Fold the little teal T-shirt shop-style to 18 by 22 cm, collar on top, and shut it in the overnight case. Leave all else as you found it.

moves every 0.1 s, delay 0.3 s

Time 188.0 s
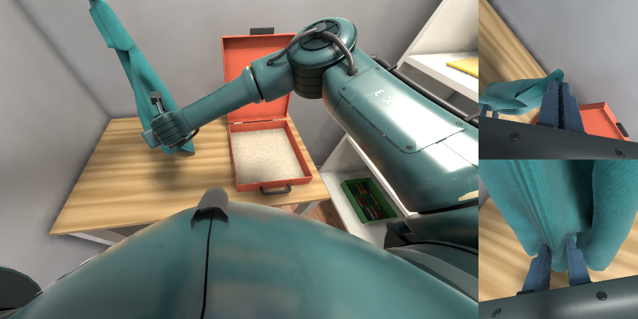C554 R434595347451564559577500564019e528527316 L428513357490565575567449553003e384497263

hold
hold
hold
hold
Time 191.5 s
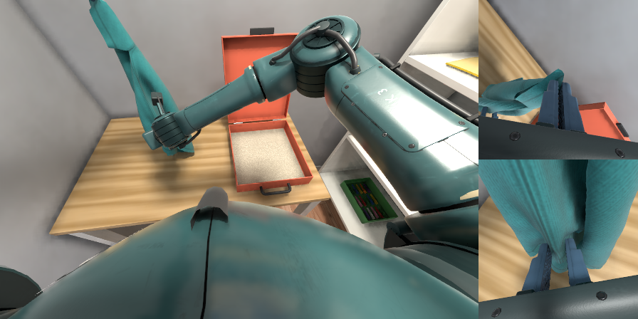C554 R435594346451564559577500564011e529526316 L428513357490565575567449553003e384497263

R500500500500500500495
hold
hold
hold
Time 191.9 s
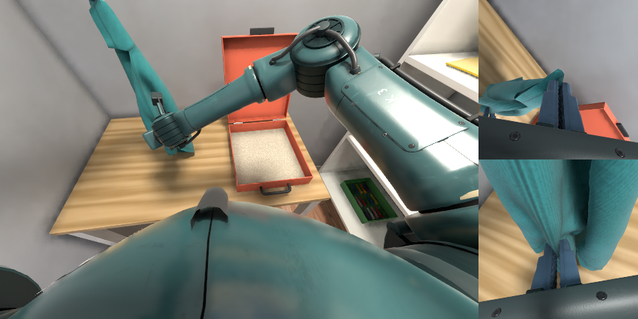C554 R435594346451564559577500564004e529526316 L428513357490565575567449553003e384497263

hold
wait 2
R507497491498500501500
R514494483496500501500
R517492478495500502500
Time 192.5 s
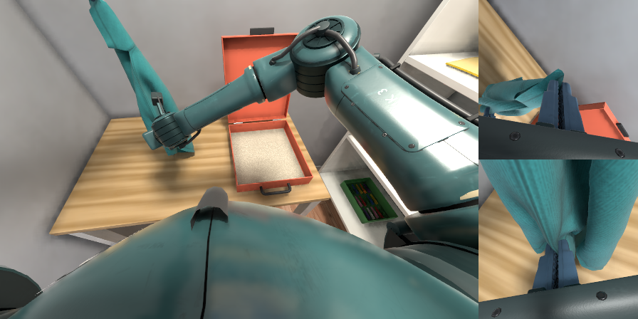C554 R435594346451564559577500564003e529526316 L428513357490565575567449553003e384497263

R517492479495500502500e518490503
R516492479495500502500e517489502
R517493479495500501500e518490502
R517493479495499501500e518494502
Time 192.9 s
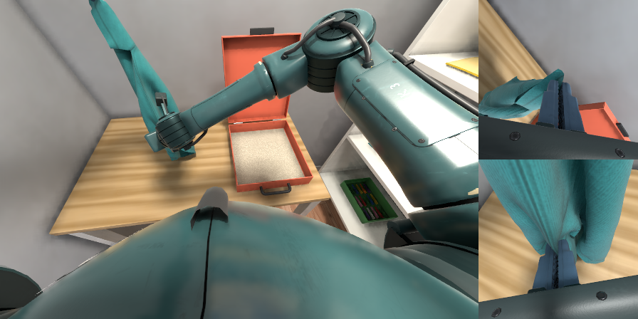C554 R440592339450566555577505564003e536523318 L428513357490565575567449553003e384497263

R516492480496499502500e517493501
R510495487
R503498495499500500500
hold
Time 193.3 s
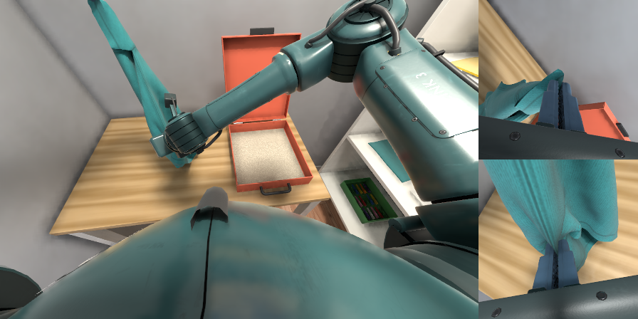C554 R447589330448569550576511564003e543520318 L428513357490565575567449553003e384497263

L500500500
hold
hold
hold
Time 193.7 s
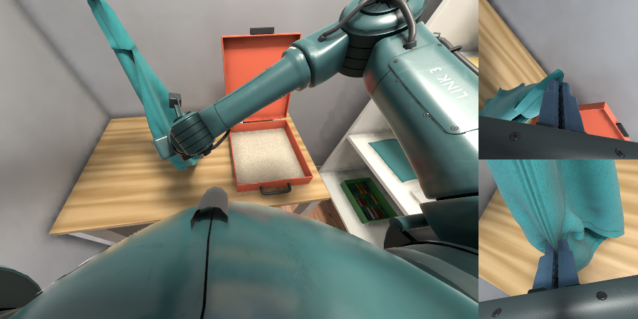C554 R449588328447569549576512564003e544519318 L428513357490565575567449553003e384497263

hold
hold
hold
hold
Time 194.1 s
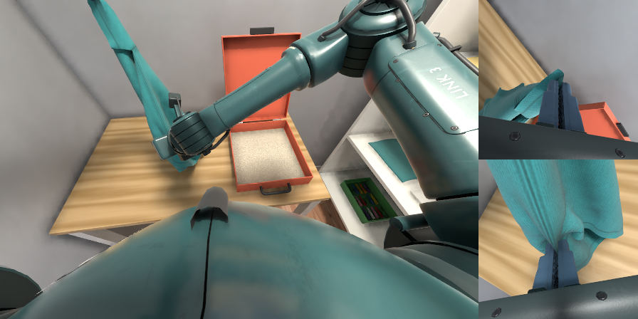C554 R449588328447569549576512564003e544519318 L428513357490565575567449553003e384497263

hold
hold
hold
hold
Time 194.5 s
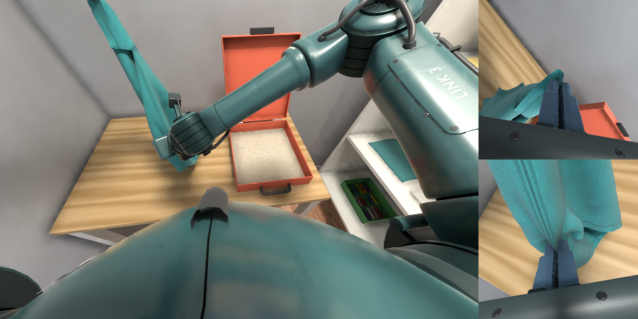C554 R449588328447569549576512564003e544519318 L428513357490565575567449553003e384497263

hold
hold
hold
hold
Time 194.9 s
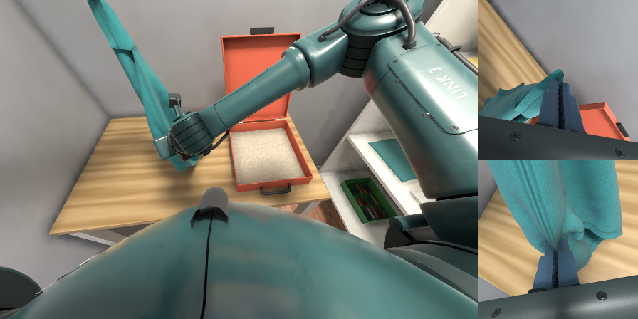C554 R449588328447569549576512564003e544519318 L428513357490565575567449553003e384497263

hold
hold
hold
hold
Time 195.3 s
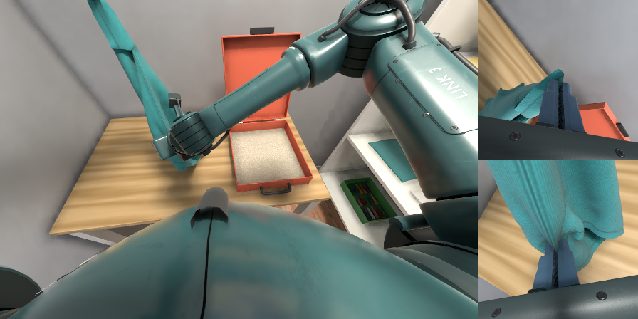C554 R449588328447569549576512564003e544519318 L428513357490565575567449553003e384497263

hold
hold
hold
hold
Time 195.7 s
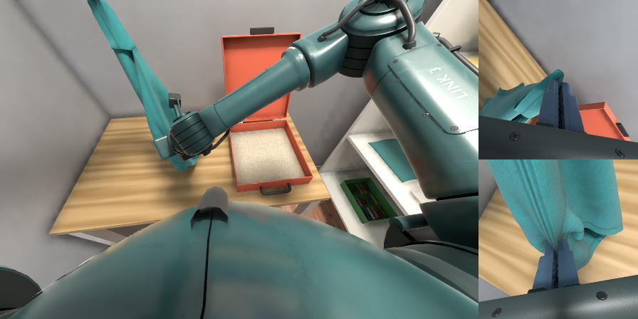C554 R449588328447569549576512564003e544519318 L428513357490565575567449553003e384497263

hold
hold
hold
hold
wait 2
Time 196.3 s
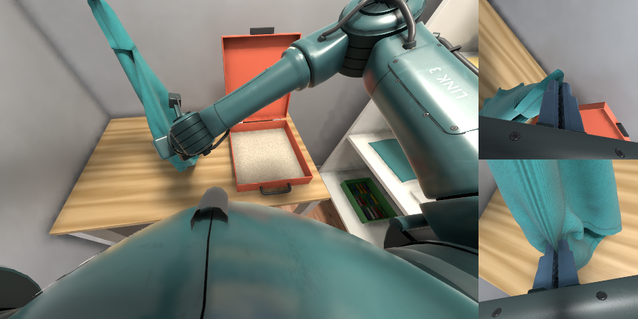C554 R449588328447569549576512564003e544519318 L428513357490565575567449553003e384497263

hold
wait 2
R487500516501498499500 L489497508502498498500
R474500533502495498500 L479494515503497496500
R468501541502493497500e478500496 L474494518503496494500
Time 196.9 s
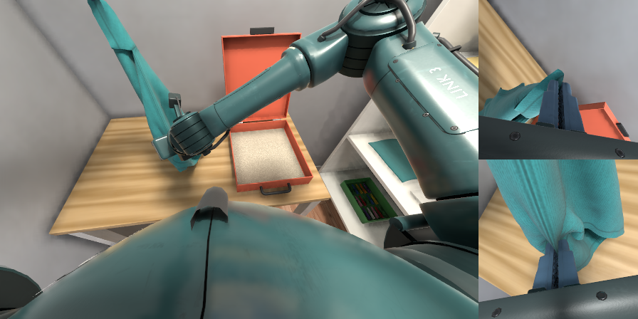C554 R449588328447569549576512564003e544519318 L428513357490565575567449553003e384497263

R469500539502493497500 L476496517504496494500
R472499536503493497500 L480496515504496495500
R475500533503494498500 L482496514503496496500
R477500530502494498500 L485497513502497496500
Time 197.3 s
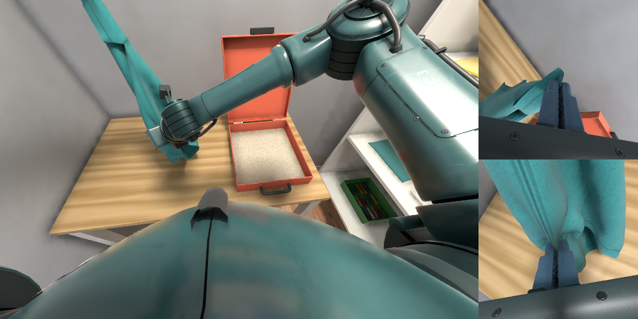C554 R439588340447570547572508569003e536519317 L420511362491564577562443555003e383500263

R480501526502494498500 L487499511502497496500e500500500
R484502522502495498500 L489499507502497496500
R488503517502496499500 L492499505502497497500
R491503512502497499500 L495500504501497498500
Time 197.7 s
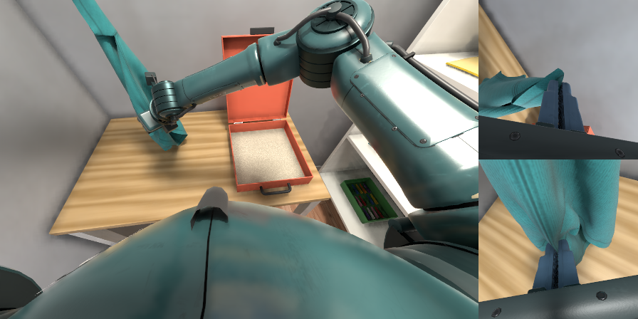C554 R428588354445571544566504575003e527524315 L413510368491561579555438555003e382501264

R494503507501497499500 L497500503501498498500
R497506503 L499503501500498498500
R501511501500498500500 L501507499
R503517499501498500500 L505515497499498499500
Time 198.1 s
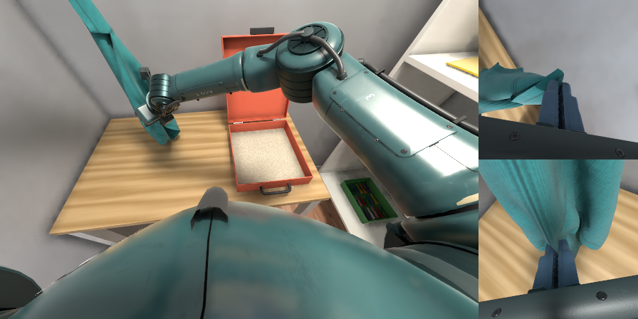C554 R424590360445571543562500579003e522529314 L410510370490560579551435556003e382501264

R505521499501498500500e502506501 L508521495
R506527495 L511527494498499499500
R508531494500499500500 L512530493498499498500
R509534494499499500500e508523504 L513532491498499498500e497506500
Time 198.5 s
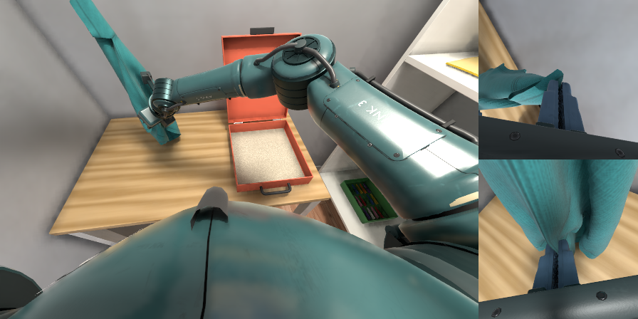C554 R424595361443571542559499580003e523532314 L411514370489561579548434558003e381503264

R510534495499498500500e509528504 L514532490497500498500
R510532494e509522502 L516531489497500499500
R510528493 L516530488497500499500
R510526493500499500500 L516526488498499499500
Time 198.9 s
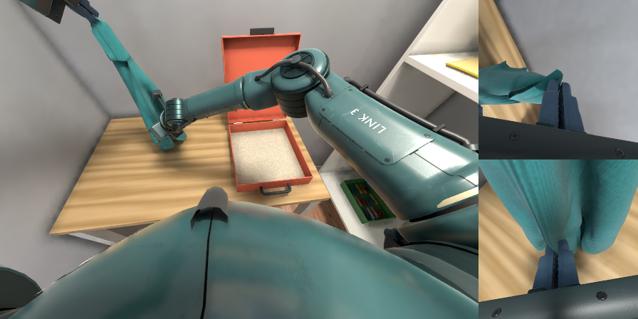C554 R427608358443571541558500581003e525540315 L416527366489563577546435560003e380506264

R510522494 L515521489498499498500
R510517493500499500500 L515516489498500499500
R512513491500499499500 L516513488497500499500
R514510490 L517510487
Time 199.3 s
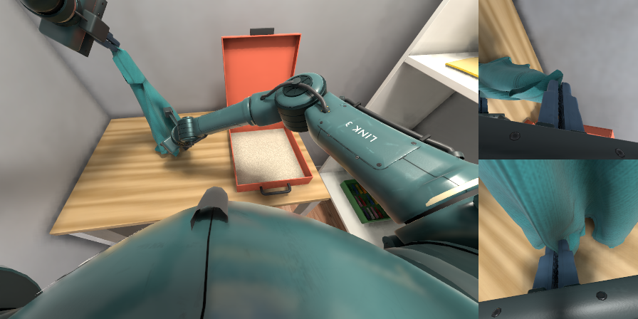C554 R431620356442571540557500582003e528547316 L422539362490566575545436563003e379508265

R515508489499499499500 L519508486498500500500
R516507488 L520507486497500500500
R515505487499499499500 L520505487
R510503491 L513503491498500500500
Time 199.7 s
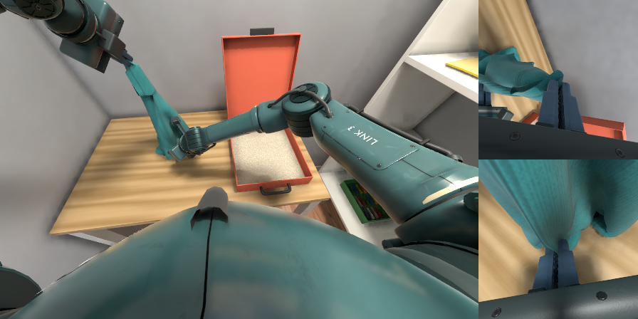C554 R437625352442571540556500583003e534550317 L429544357490568573544437565003e380508266

L505501496
hold
hold
hold
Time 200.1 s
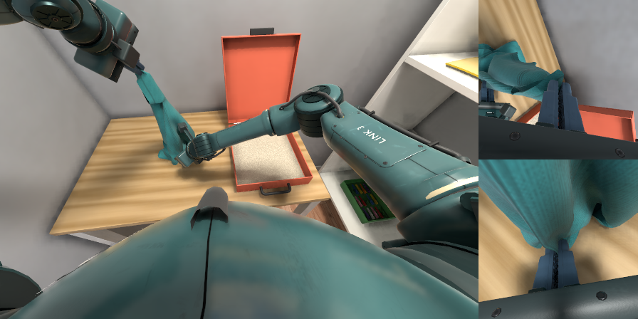C554 R442626348442572538555500583003e539551318 L436546352490570570544440566003e382506268

hold
hold
hold
hold
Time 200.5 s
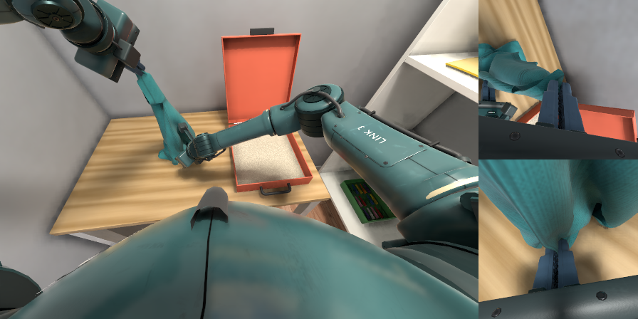C554 R442627348442572538555500583003e539551318 L436546352490570570544440566003e382506268

hold
hold
hold
hold
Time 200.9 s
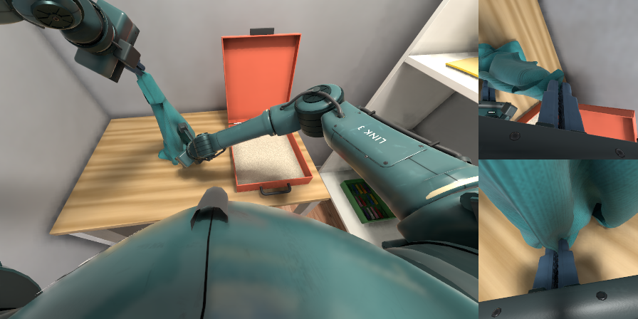C554 R442627348442572538555500583003e539551318 L436546352490570570544440567003e382506268

hold
hold
hold
R500500499500500500517
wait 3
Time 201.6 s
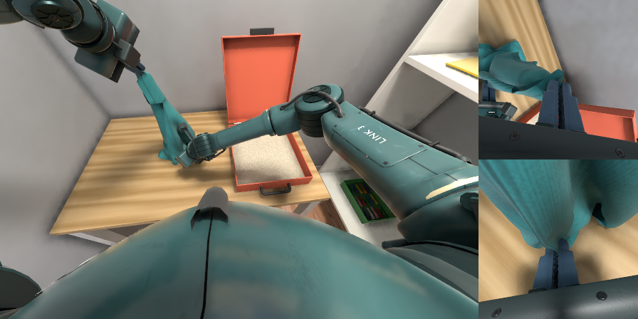C554 R441627348442572538555500583005e539551318 L436546352490570570544440567003e382506268

R501500500 L501500499
R505501496e505498501 L506500496499500499500
R510501492 L511499492
R512501491 L514499490499500500500
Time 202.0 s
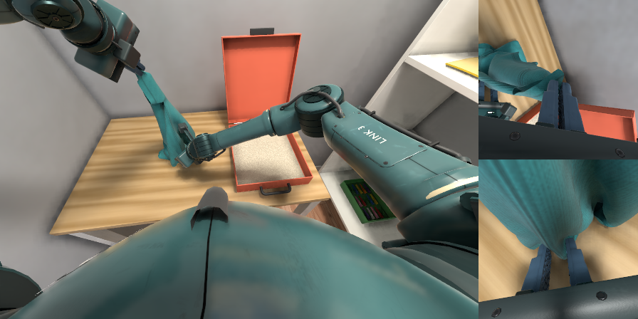C554 R442627348442572538555500583020e539551318 L436546352490571570544440567003e382506268

R512501491 L513499490499500500500
R511500490500499500500 L512500490498500500500
R512500490 L512500490
R512499490 L513499490499500499500e506492501
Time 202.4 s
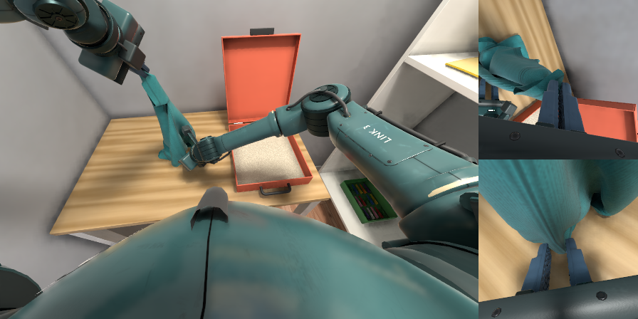C554 R446627344442572538555500583020e544551319 L441546348491572569544441567003e383505269

R512500491 L513499490498500499500
R511500491 L512499489
R510501490e511501500 L512500489
R511500489500499500500e511500500 L513500489499500500500
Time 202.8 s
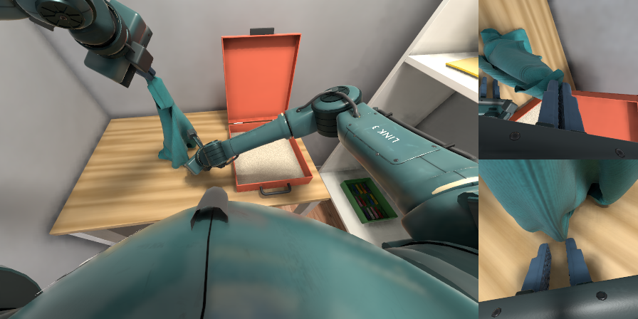C554 R451627340442572538555500584020e550552319 L446545344491573568544442569003e386502270

R511500489e511500500 L513500490498500500500
R512501490e511501500 L513499490498500500500
R510501491 L511500491
R506500495 L507499495
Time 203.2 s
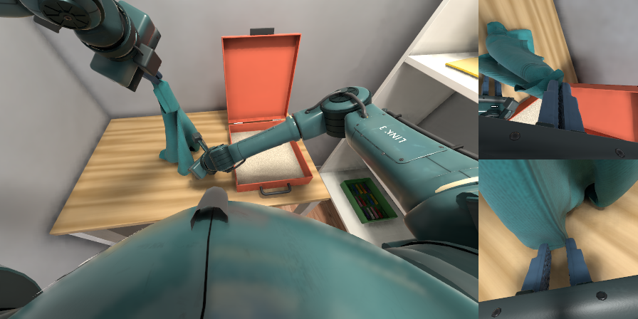C554 R456627336442572537554500584020e554552319 L451546340491574566544443570003e388500272

hold
L500500500
hold
hold
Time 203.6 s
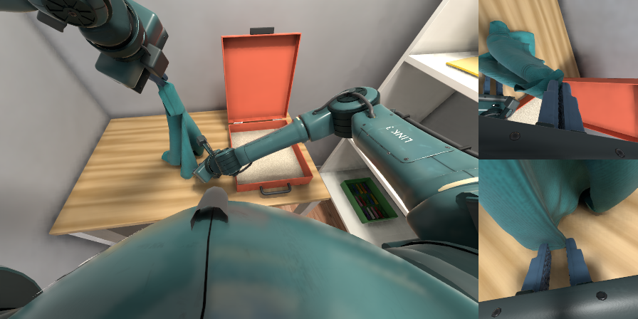C554 R458627334442572537554500584020e557552319 L454545338491575566544444570003e390498273

hold
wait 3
R501500501500497500514
R503500503500493500500
R505500504500492500500
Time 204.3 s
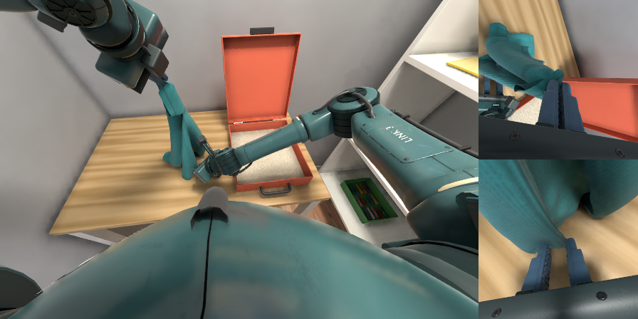C554 R458627334442572537553500585020e557552319 L454545338491575566544444570003e390498273

R505501504500492500500e506493501
R504501503500492500500e507496500
R503500504500492500500e505496500
R500500503500490500500e500492501
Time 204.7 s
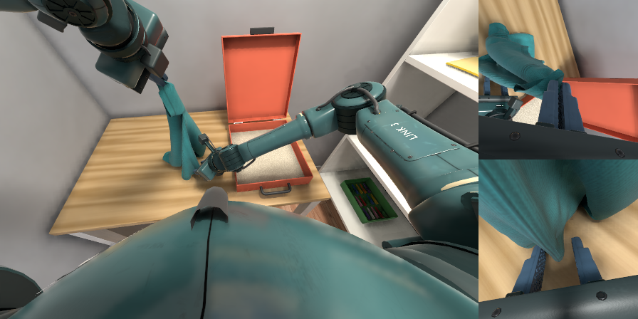C554 R460627335438572531545500589034e559550320 L454545338491575566544444570003e390498273

R497501503500489500500e495489502
R494500503500488500500
R494500503500489500500
R493499502500492500500
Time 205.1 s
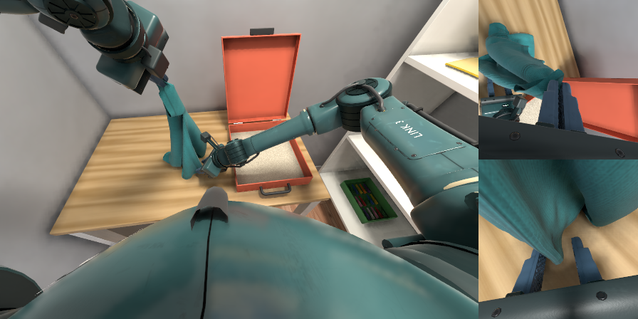C554 R460627336434572522532500595034e559547320 L454546338491575566544444570003e390499273

R493500500500496500500
R492500500500498500500
R492500500500498500500
R491500500
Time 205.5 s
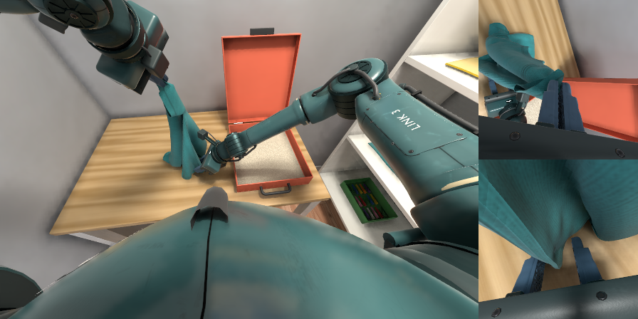C554 R456627337432572514520500598034e552540321 L454545338491575566544444570003e390499273

R492500500500499500500
R495500499
hold
hold
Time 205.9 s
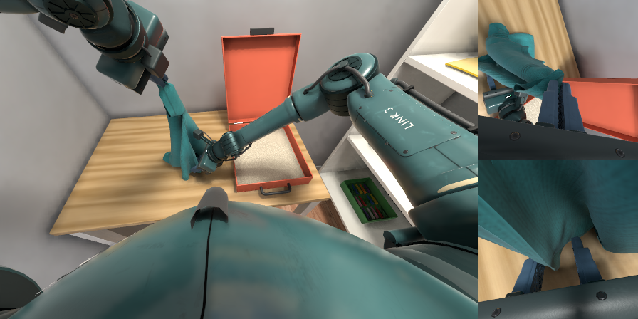C554 R453627337432572513518500598034e548539321 L454545338491575566544444570003e390499273

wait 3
R499500498500500500490
R499500496500500500490
R499500497500500500490
R500500499500500500492
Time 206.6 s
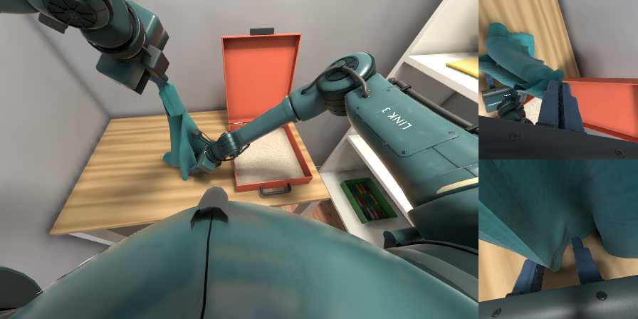C554 R453627337432572513518500598034e548539321 L454545338491575566544444570003e390499273

hold
hold
hold
hold
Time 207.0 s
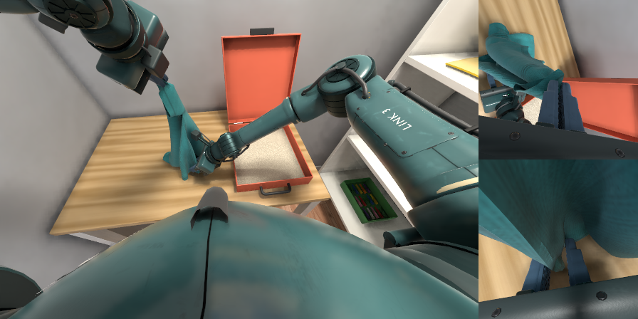C554 R453627336432572513518500598017e548540321 L454545338491575566544444570003e390499273

hold
R500500500500500500504
R500500499500500500492
R500500498500500500491
R500500498500500500490
R500500499500500500495
hold
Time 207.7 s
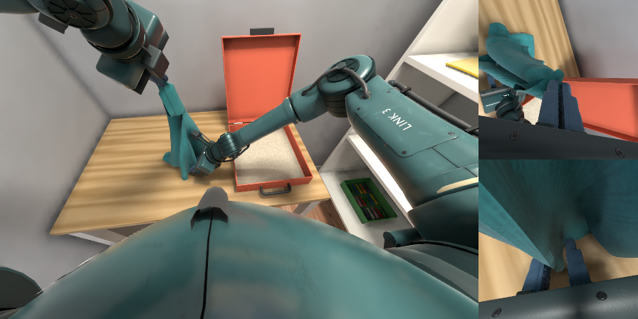C554 R453627336432572513518500598010e548540321 L454545338491575566544444570003e390499273

hold
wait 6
Re503504500
Re507511500
R500500500e513516499
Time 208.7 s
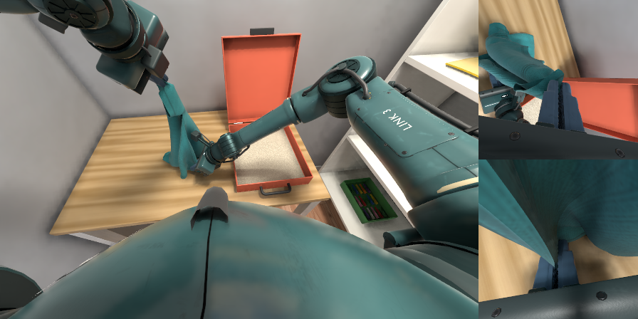C554 R453627335432572513518500598003e548540321 L454545338491575566544444570003e390499273

Re515521498
Re515523497
R500499500499500500500e514524496 L499499501499500500500
R499493499497502500500e511514497 L495493507498501502500
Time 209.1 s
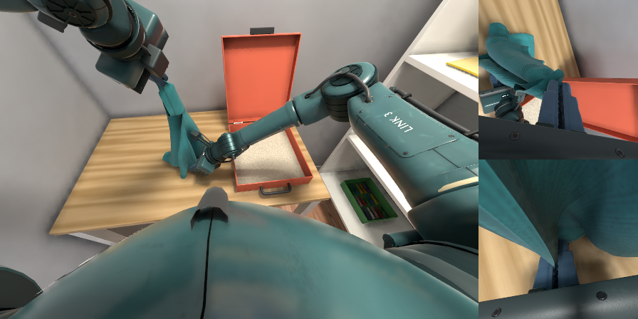C554 R453627335432572513518500598003e553546320 L454545338491575566544444570003e390499273

R500487499495504501500e506499500 L490487513497502504500
R499482497493505502500e506493501 L487484517497503505500
R500481497492505501500e507492501 L486483517497503505500
R500480496492505501500e507491501 L486483516496503505500
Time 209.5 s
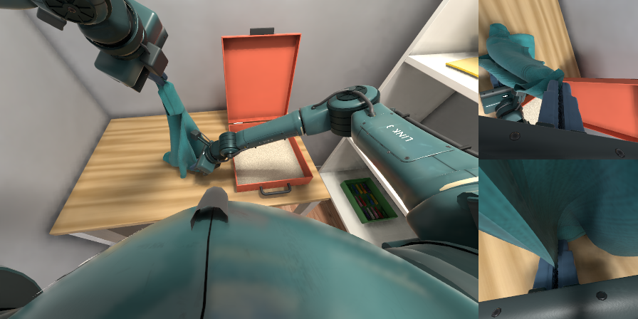C554 R452625335432572512521504598003e557551319 L452543340490576564546447571003e390498273

R500478495493505502500e504487502 L486483515496503505500
R500477494493505502500e507489501 L485484515496503506500
R500476493492505501500e505489501 L485485514496503506500
R500476493492506501500 L485485513496503506500
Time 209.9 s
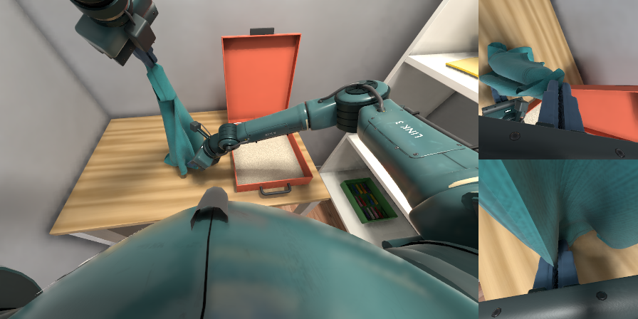C554 R453618334431572509527514595003e560547320 L447537346488579560552453571003e391497273

R499476493492506502500 L485486511496504506500
R499475492492506502500 L484485511496504507500
R498473491492505502500 L483486510495504507500
R498471489492505501500 L483487509495504507500
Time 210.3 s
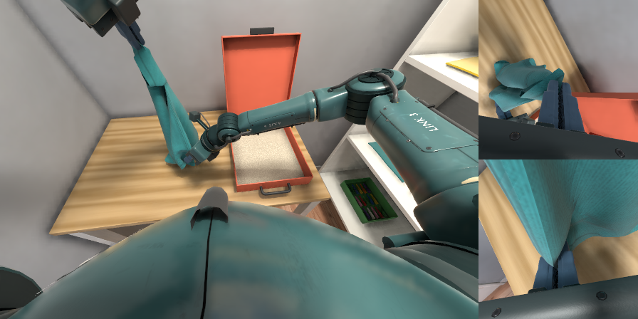C554 R453606330430572507535526590003e562543320 L440529352484581556560463571003e393496274

R497469487491506501500 L482487508495504507500
R497468486491506502500e503484501 L481487508495504508500
R496468485491506502500e502484500 L481487508495504508500e505496502
R495466483491506502500e501489500 L481488507495505508500e508494502
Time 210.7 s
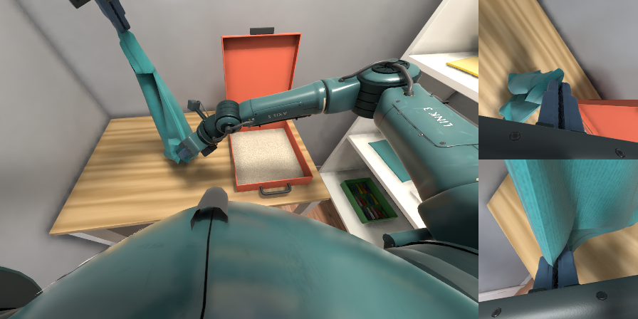C554 R452596327430571504541535584003e564538320 L434525356480583551567473569003e396494275

R495465481491506501500e500492500 L482488506494505508500
R495465481492506501500e498487500 L482488505494504508500e509496503
R494464481492506502500e495482499 L482489505495504508500
R494467481492505502500 L482492504495504508500
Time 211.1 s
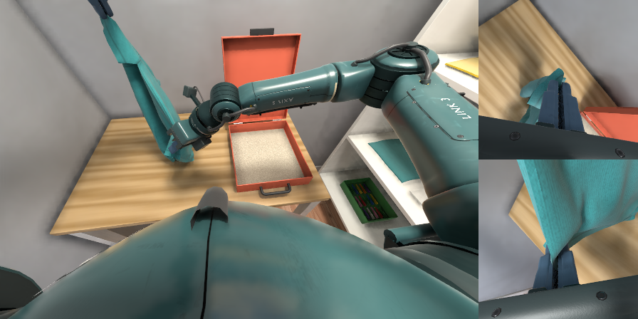C554 R450583320428569502547547575003e565533320 L426520359474585546574486566003e398492276

R494466484492505502500 L483489503495505508500
R494468484492505501500 L484492502495505508500
R494467486493505501500 L485493503495504507500
R494467487493505502500 L485493502495503507500
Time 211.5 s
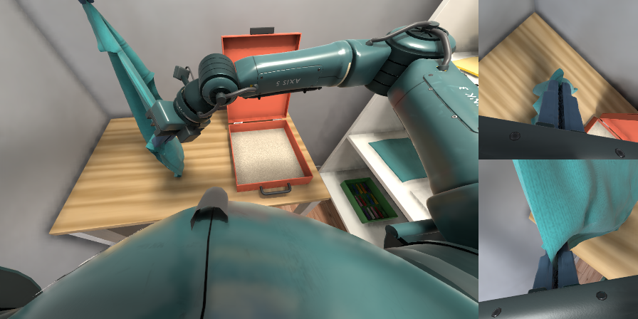C554 R448568312427568500551556565003e563526320 L418515361467585541578500562003e402491277

R494467488493505502500 L486493502495504507500
R494467488494504501500 L487493501495504507500
R493467488494504501500 L487494501495504507500
R492467488493504501500 L488495501496504507500
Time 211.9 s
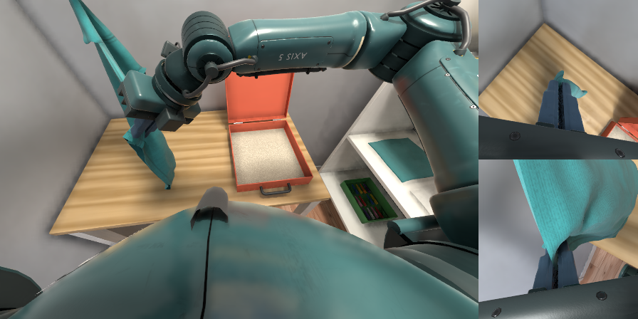C554 R446553306425566498555564553003e561520319 L411512362460584537582514556003e404491278

R492468488494505502500 L488495501496504507500
R491467488494504502500 L488495500496504506500
R490467488494504501500 L489496499495504506500
R490466488494504501500e488478492 L489497499495504506500
